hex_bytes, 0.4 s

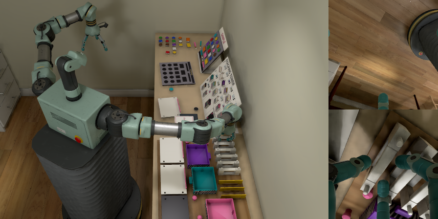R 370 1323 1000, -1 100 9, 3 9 -100, 37, tips 0 -27 147, 23 14 147, -23 13 146. L -414 1083 1533, 0 100 0, 88 0 -48, 142, tips 0 82 147, 71 -41 147, -71 -41 147. Base. Camera 1391, 2 74 67, 100 -2 0

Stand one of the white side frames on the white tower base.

7FE80083E800800800BCC800800800800800800800800800800800800800800800000800800800800800800800800800800800800
